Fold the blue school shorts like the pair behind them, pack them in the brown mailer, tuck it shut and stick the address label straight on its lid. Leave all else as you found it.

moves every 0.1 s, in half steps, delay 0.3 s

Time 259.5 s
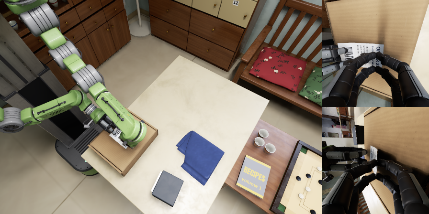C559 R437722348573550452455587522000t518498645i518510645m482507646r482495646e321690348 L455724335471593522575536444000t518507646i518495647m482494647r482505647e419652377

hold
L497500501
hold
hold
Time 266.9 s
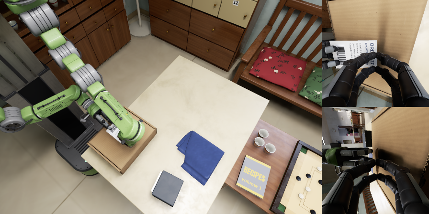C559 R433718353574535442472594520000t518496646i518507646m482510645r482497644e321691349 L453723336471593523574537445000t518506646i518495647m482494647r482505647e418652378

R505510496509502509500 L495502504
R501508498510500512500 L496504503
R497506501509500514500 L496504503
R497506501509500514500 L496504503502500501500
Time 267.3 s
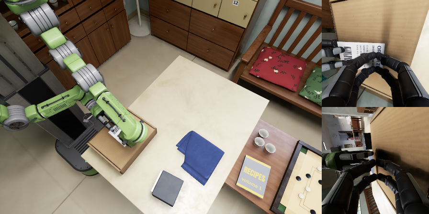C559 R436719351571537440473593525000t518496646i518507646m482510645r482497644e324691351 L453723337466591526573542446000t518506646i518495647m482494647r482505647e420650376

R499506502510500515500 L496504503
R498506499510500512500 L498504504
R498502499507500508500t500509496i500487494m500496499r500505498
R497500501505500507500
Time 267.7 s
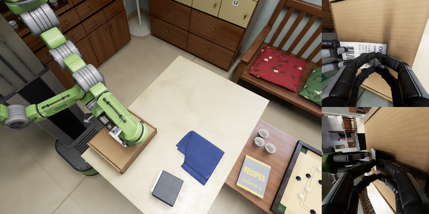C559 R436721351567547442465588531000t518496646i518507646m482510645r482497644e326690351 L453724337466590526572543446000t518506646i518495647m482494647r482505647e420650376

L497498501
hold
R497500501
hold
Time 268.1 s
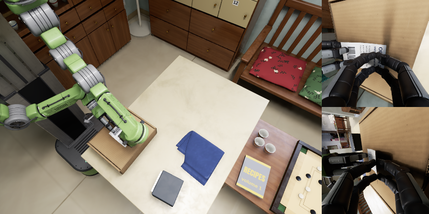C559 R436722351564554445459584535000t518496646i518507646m482511645r482498644e327689351 L453725338466590526572543446000t518506646i518495647m482494647r482505647e421650376

L497500501t500490495i500516492m500517492r500483492
L497508501t500484491i500525485m500526485r500474485
L497514501t500479488i500532479m500532479r500468479
L497516501t500479488m500533479
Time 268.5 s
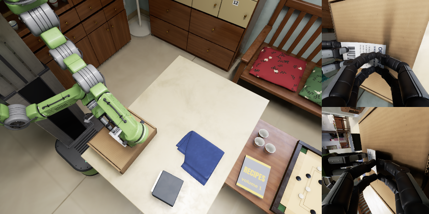C559 R436722351563554445459584535000t518496646i518507646m482511645r482498644e327689351 L453725338466590526572543446000t518506646i518495647m482494647r482505647e421651376

L497516501500500500500r500468479
L497516501m500532479
L496516503m500533478
L496512503t500481489
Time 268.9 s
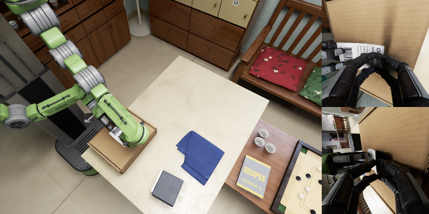C559 R436722351563554445459584535000t518496646i518507646m482511645r482498644e327689351 L453728337466590527572543446000t518505646i518496647m482495647r482504646e421652376

L496510503r500470480
Li500533478
hold
hold
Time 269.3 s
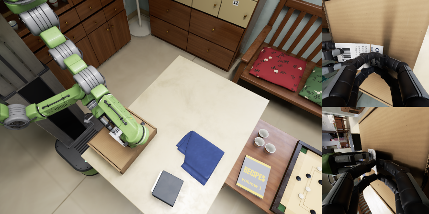C559 R436722351564554445459584535000t518496646i518508646m482511645r482497644e327689351 L453729337466590526572543446000t518503645i518494647m482494647r482503646e422652375

L496508503
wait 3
Rt500505498i500493497m500498500r500503499
Rt500500499i500499500m500499500r500501500
R499496502t500499500i500501500m500501500r500499500
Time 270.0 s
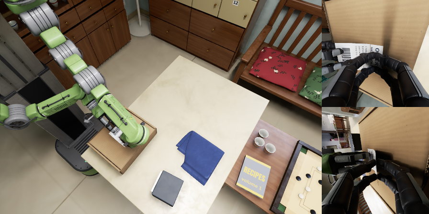C559 R436722351564554445459584535000t518496646i518508646m482511645r482497644e327689351 L453729337466590527572543446000t518503645i518494647m482494647r482503646e422652375

R500496500t500498500i500502500m500502500r500498500
Rt500498500i500502500m500503500r500498500
Rt500497500i500503500m500503500r500497500
Rt500490500i500509499m500509500r500490501
